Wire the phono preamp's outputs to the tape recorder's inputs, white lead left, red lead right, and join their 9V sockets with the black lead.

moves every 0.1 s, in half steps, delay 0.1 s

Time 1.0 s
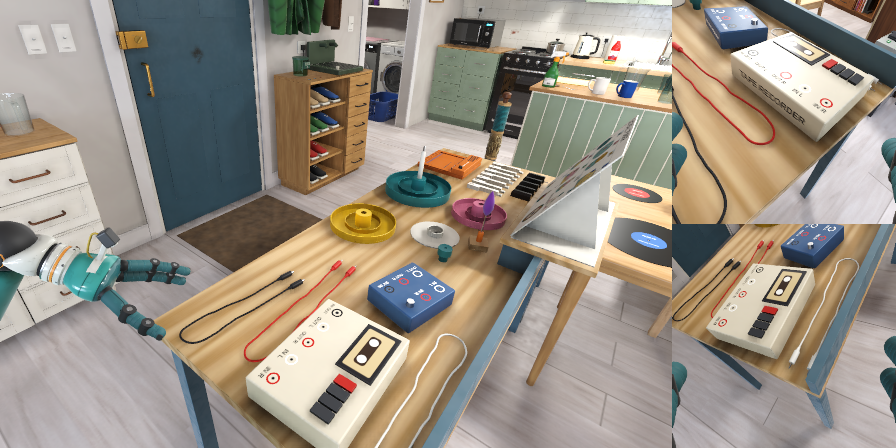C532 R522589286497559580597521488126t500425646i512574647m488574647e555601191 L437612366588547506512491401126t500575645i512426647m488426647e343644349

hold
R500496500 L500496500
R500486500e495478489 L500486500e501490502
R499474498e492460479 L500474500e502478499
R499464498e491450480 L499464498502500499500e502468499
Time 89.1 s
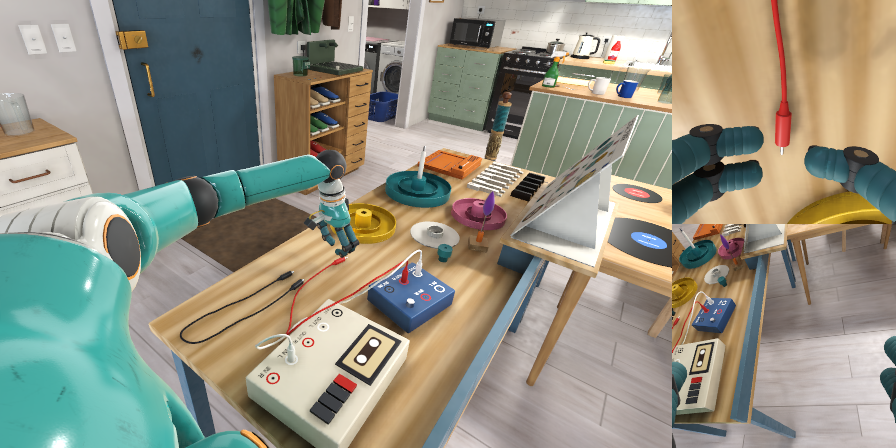C532 R564545259534559573581522445126t500425646i512574647m488574647e532551154 L507642447511599508438500578024t500521629i512480631m488480630e439585401

L501542498
L500536500
L499528502
L500520500
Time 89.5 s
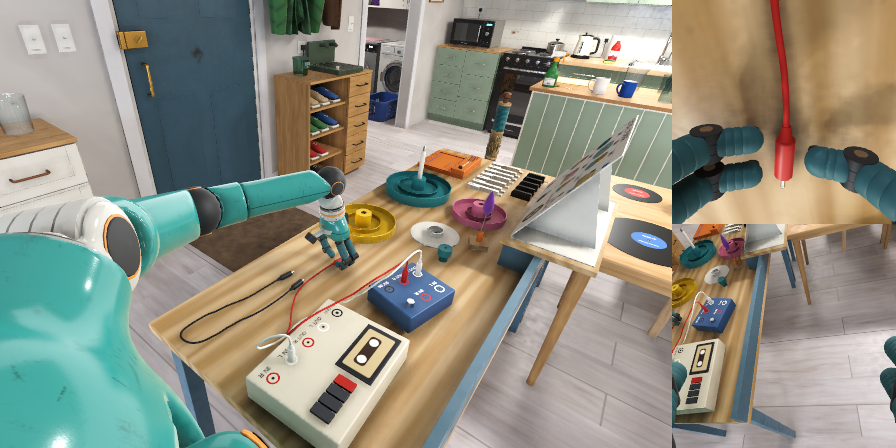C532 R564545259534559573581522445126t500425646i512574647m488574647e532551154 L507651447511599508438500578024t500521629i512480631m488480630e440589399

L500510500
hold
hold
Lt500496500i500504500m500504500
Lt500495500i500505500m500505500
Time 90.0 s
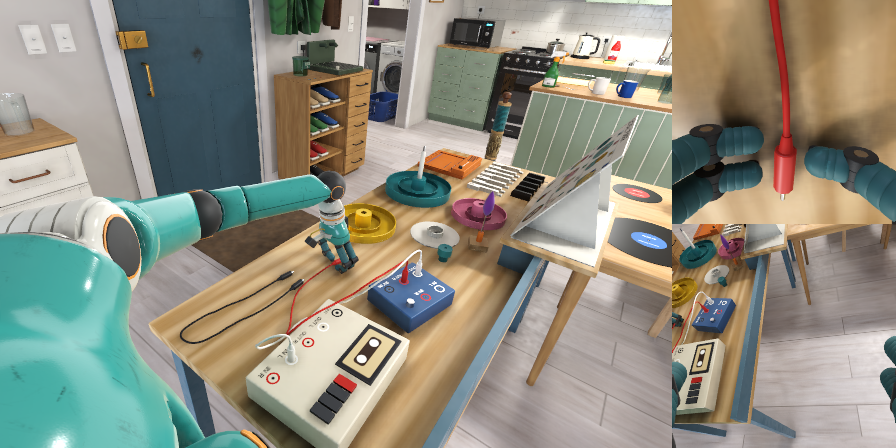C532 R564545259534559573581522445126t500425646i512574647m488574647e532551154 L507653447511599508438500578024t500521629i512480631m488480630e441590399

Li500505500
Lt500497500i500505500m500505500
Lt500497500i500505500m500505500
Lt500497500i500505500m500505500
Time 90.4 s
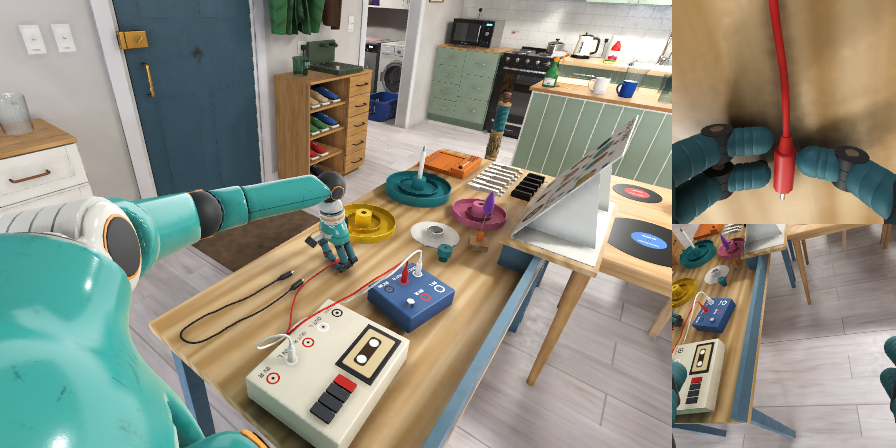C532 R564545259534559573581522445126t500425646i512574647m488574647e532551154 L507653447511599508438500578013t500516630i512486631m488486630e441590399

Lt500497500i500505500m500505500
Lt500501500i500505500m500499500
Lt500498498i500502499m500502499
Lt500491494i500506496m500507496
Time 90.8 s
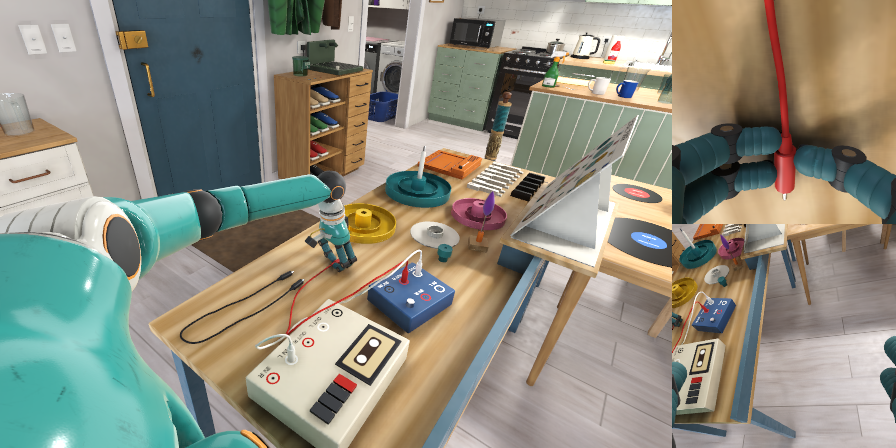C532 R564545258534559573581522445126t500425646i512574647m488574647e532551154 L508652447511599508438500578008t500515630i512491631m488488631e441590399

Lt500486491i500509494m500511494
Lt500485491i500512493m500513493
Lt500485491i500512493
Lt500485490
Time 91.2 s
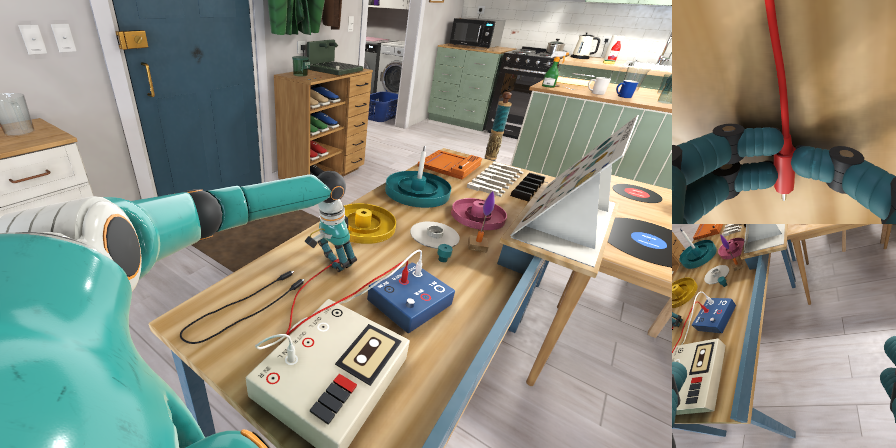C532 R564545259534559573581522445126t500425646i512574647m488574647e532551154 L507653447511599509437500578005t500513629i512492630m488489630e441590399

Li500512493m500514493
hold
hold
hold
L500500500
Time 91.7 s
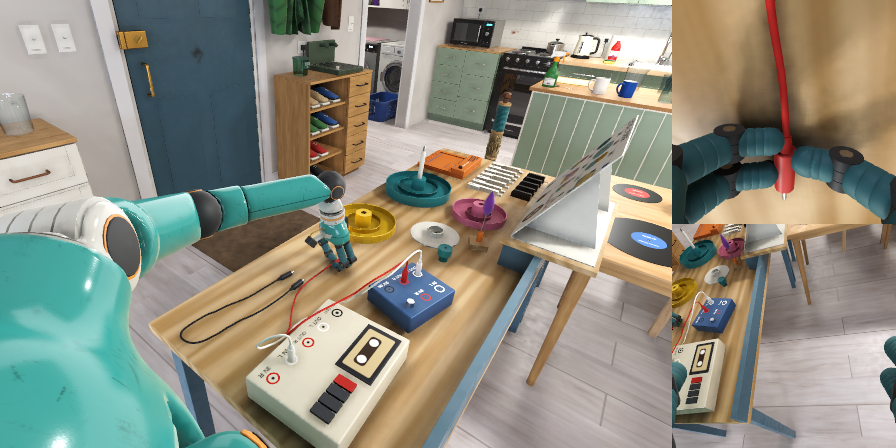C532 R564545258534559573581522445126t500425646i512574647m488574647e532551154 L508652447511599509437500578005t500513629i512492630m488489631e441590399

L500494500
L500484500
L500476500
L500470500
L501466498
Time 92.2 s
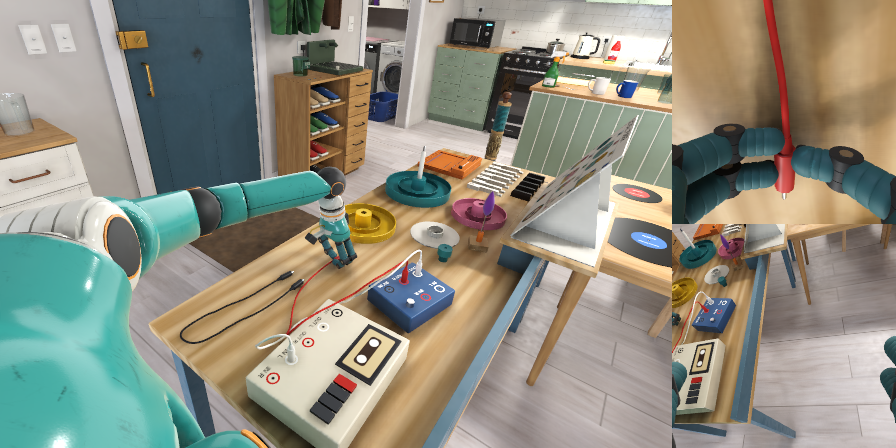C532 R564545259534559573581522445126t500425646i512574647m488574647e532551154 L507649447511599509437500578005t500513629i512492630m488489631e440589399

L501464498
L500476500
hold
hold
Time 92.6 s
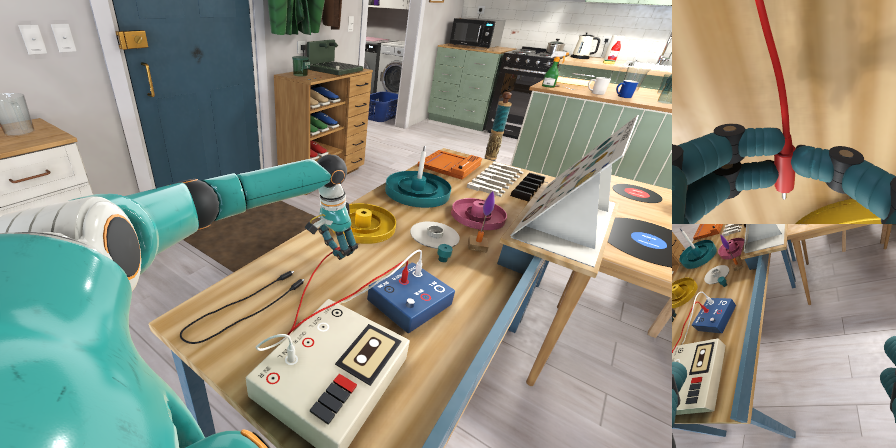C532 R564545258534559573581522445126t500425646i512574647m488574647e532551154 L508643447511599509438500578005t500513629i512492630m488489631e439586400

hold
L499478494496498499500
L497454488491496498500
L490444477483490500500
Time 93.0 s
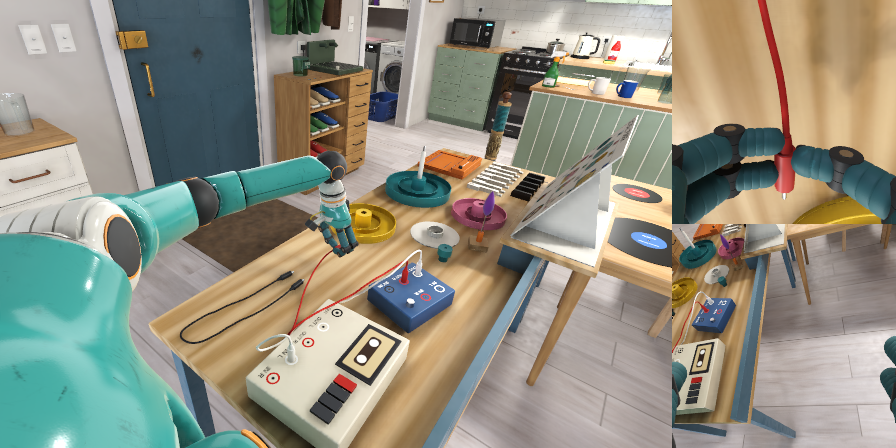C532 R564545259534559573581522445126t500425646i512574647m488574647e532551154 L508639446511599506437502577005t500513629i512492630m488489631e439585401

L485446464474484498500
L480450450466478495500
L474458438462474494500
L475466434462470491500
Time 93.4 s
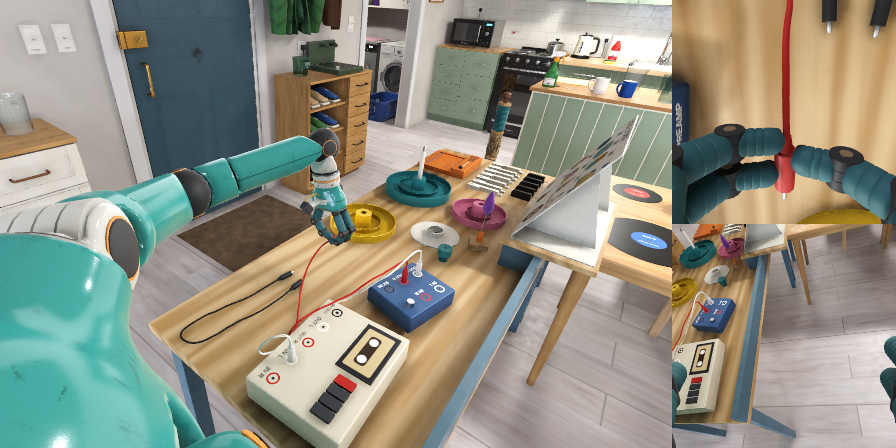C532 R564545259534559573581522445126t500425646i512574647m488574647e532551154 L503627434515598484425522563005t500513629i512492630m488489631e434582401

L476474435461468488500
L477482440462468487500e446518485
L476486445465468486500e435510484
L475488446466466485500e432520477
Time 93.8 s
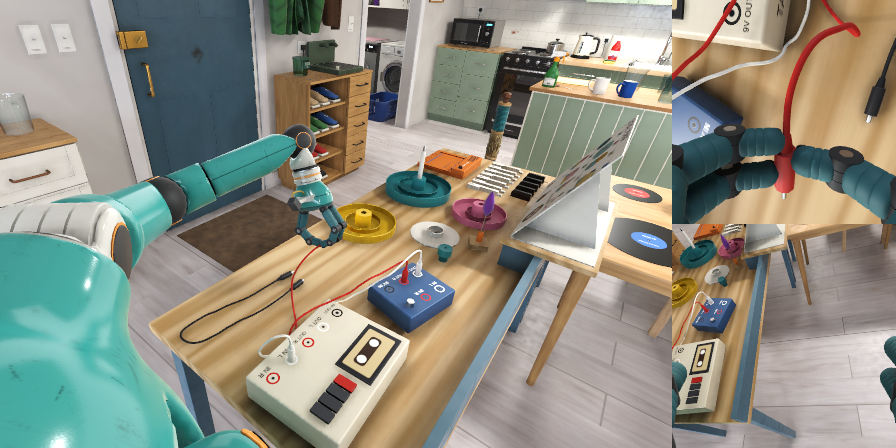C532 R564544259534559573581522445126t500425646i512574647m488574647e532551154 L499622422528590466417541538005t500513629i512492630m488489631e425585399

L477494448466466482500
L479492452468468479500
L479496452468468479500
L479496452468468479500
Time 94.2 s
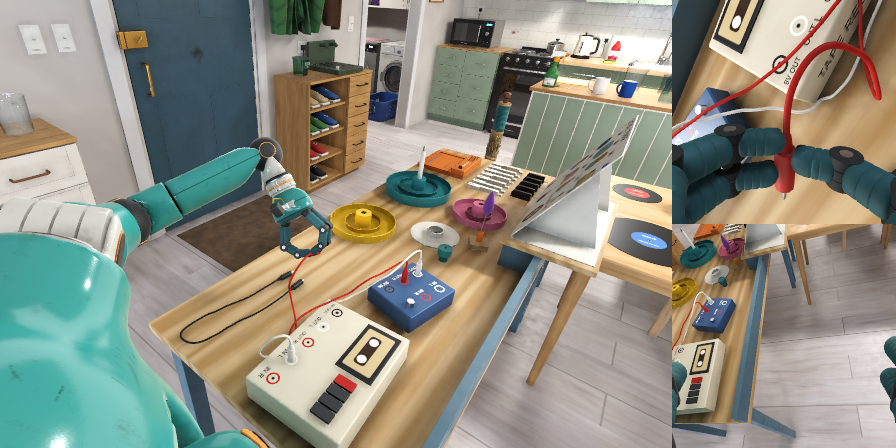C532 R564545259534559573581522445126t500425646i512574647m488574647e532551154 L494620410550575456418557505005t500513630i512492630m488489631e410593392

L477498450468470479500
L478498449468470476500
L478498449467470478500
L479498444466472479500
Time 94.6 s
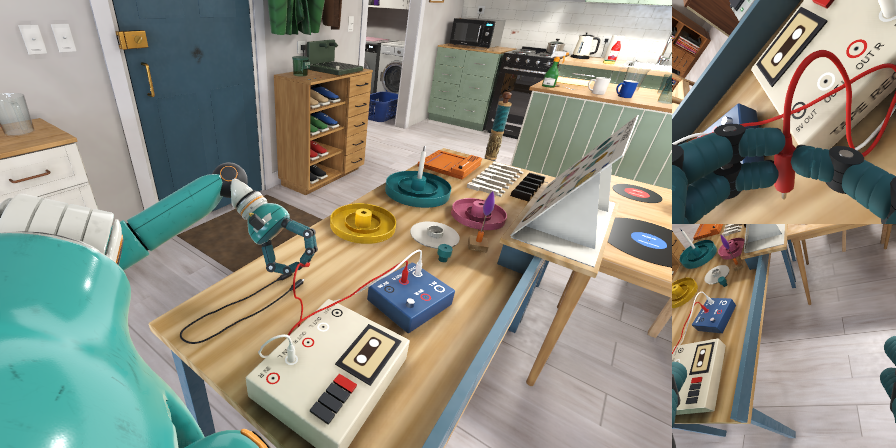C532 R564545259534559573581522445126t500425646i512574647m488574647e532551154 L490618399572553455432567471005t500513630i512492630m488489631e398606377

L478498439464474478500
L476498435461478478500
L476496429459480482500
L478494423457484488500
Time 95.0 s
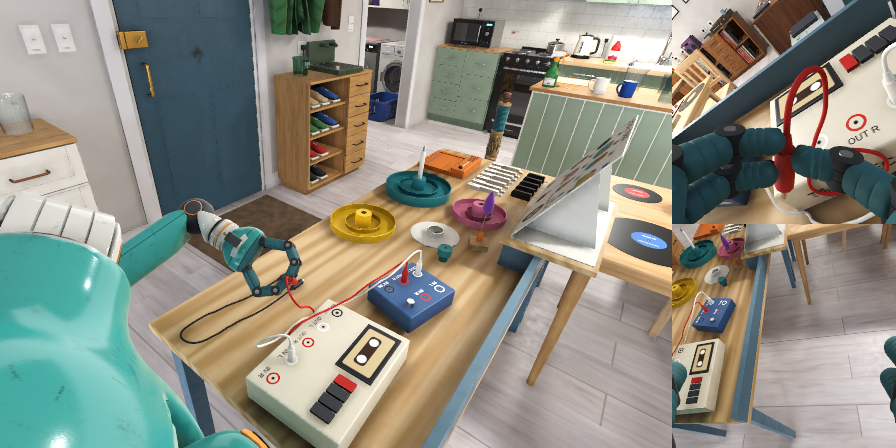C532 R564545259534559573581522445126t500425646i512574647m488574647e532551154 L484617384588526459453561437005t500513630i512492630m488489631e388618350

L478492416455490494500
L478490409452496501500
L481490406453500510500
L487496410458504516500
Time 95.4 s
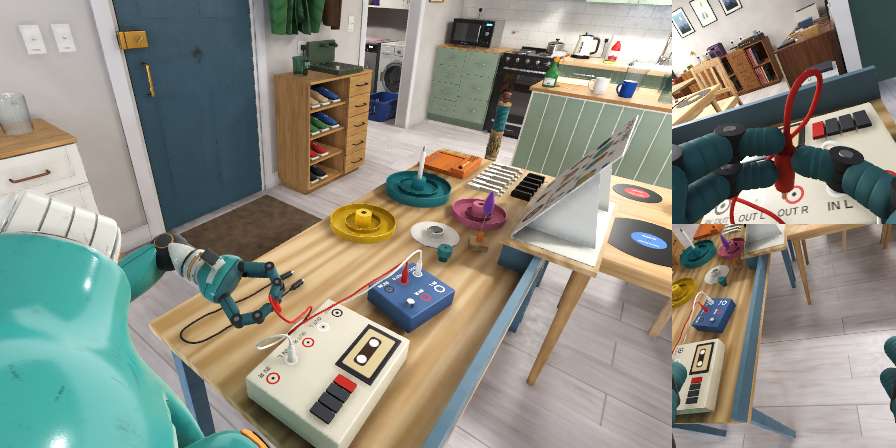C532 R564545259534559573581522445126t500425646i512574647m488574647e532551154 L479614364590512458456534417005t500513630i512492630m488489631e381618330

L494508418460506520500
L504528445467506520500
L510544473477504518500
L510548490487504510500
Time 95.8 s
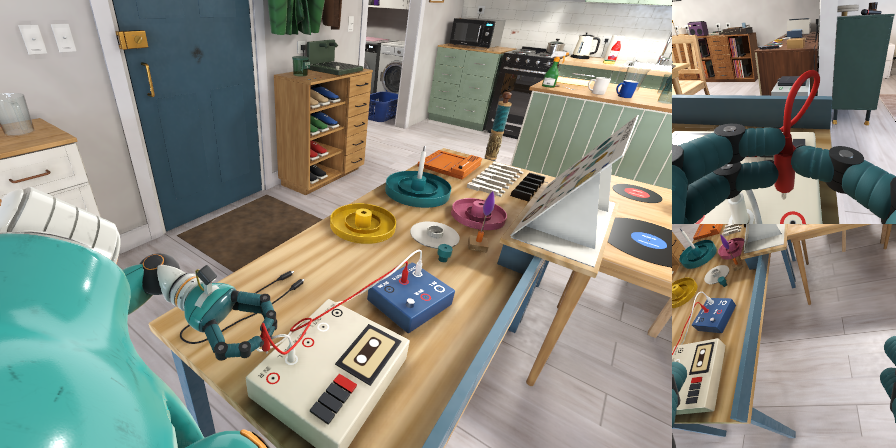C532 R564545258534559573581522445126t500425646i512574647m488574647e532551154 L479618351587514452451508413005t500513630i512492630m488489631e377615325

L507542498495502504500
L503526500499500502500
hold
hold
